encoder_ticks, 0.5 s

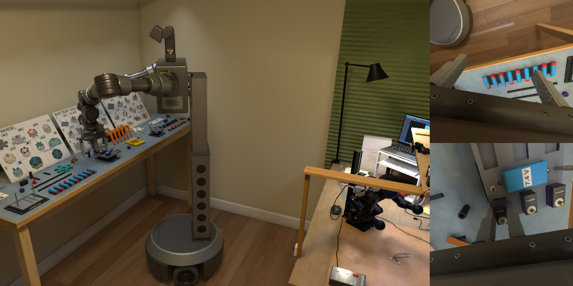R joints 81 -15 -121 45 -66 21 95, 537 17 68, -16 0 -99, -85 51 14, 19. L joints 107 52 -123 116 -68 1 93, 449 371 203, 0 0 -100, 85 53 0, 110. Torso joints 886. Base. Camera -3 2101 900, -9 -93 -36, -100 10 0
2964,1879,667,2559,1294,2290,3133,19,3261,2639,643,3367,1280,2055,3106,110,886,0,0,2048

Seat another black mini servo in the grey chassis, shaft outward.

2966,1932,712,2721,1327,2107,3232,0,3261,2639,643,3365,1280,2056,3104,110,886,0,0,2048
